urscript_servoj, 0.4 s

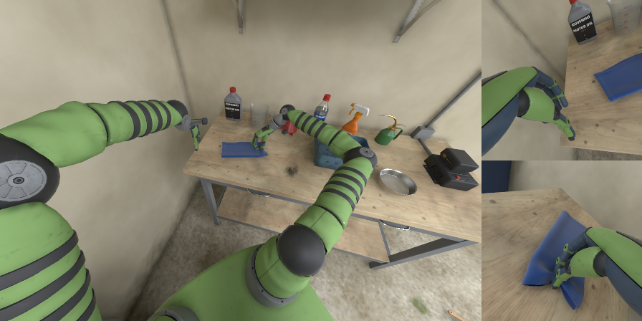R joints 79 65 87 90 -52 69 -60, 581 -486 18, 1 2 -100, 44 90 2, 5, tips 15 32 146, 23 51 143, 6 53 143. L joints -42 40 -6 88 -38 33 39, 629 -139 171, 0 0 -100, -93 37 0, 41, tips 15 -13 147, 23 -69 144, 6 -69 144. Torso joints 459. Camera 41 -41 671, 58 -33 -74, -49 -87 0
servoj([1.3730, 1.1290, 1.5238, 1.5636, -0.9117, 1.2081, -1.0391]) # right
rq_move(244) # right
set_thumb([0.015, 0.032, 0.146]) # right
set_index([0.023, 0.051, 0.143]) # right
set_middle([0.006, 0.053, 0.143]) # right
servoj([-0.7339, 0.6902, -0.1043, 1.5436, -0.6614, 0.5679, 0.6833]) # left
rq_move(167) # left
set_thumb([0.015, -0.013, 0.147]) # left
set_index([0.023, -0.069, 0.144]) # left
set_middle([0.006, -0.069, 0.144]) # left
set_torso([0.459])

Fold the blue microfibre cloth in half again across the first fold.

servoj([1.3342, 1.0733, 1.5428, 1.5579, -0.8759, 1.2184, -0.9810]) # right
rq_move(255) # right
set_thumb([0.015, 0.045, 0.145]) # right
set_index([0.022, 0.044, 0.141]) # right
set_middle([0.005, 0.049, 0.142]) # right
servoj([-0.7336, 0.6888, -0.1043, 1.5449, -0.6614, 0.5675, 0.6831]) # left
set_thumb([0.015, -0.012, 0.147]) # left
set_index([0.023, -0.068, 0.143]) # left
